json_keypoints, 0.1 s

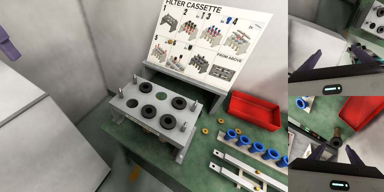R 467 -692 182, 0 -32 -95, 100 0 0, 84. L 400 389 428, 0 0 -100, 0 -100 0, 128. Base. Head 3 49. Camera 148 4 592, 65 4 -76, 5 -100 0
{"right": {"points": [466.9, -653.2, 296.0, 414.9, -691.7, 182.4, 518.8, -692.1, 182.5]}, "left": {"points": [399.8, 389.0, 548.0, 399.8, 314.9, 428.1, 399.8, 462.9, 427.9]}, "base": [0.0, 0.0, 0.000], "head": [0.054, 0.860]}

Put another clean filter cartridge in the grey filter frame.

{"right": {"points": [468.1, -652.6, 279.1, 435.8, -691.9, 165.8, 499.8, -691.7, 165.5]}, "base": [0.0, 0.1, 0.000], "head": [0.057, 0.861]}
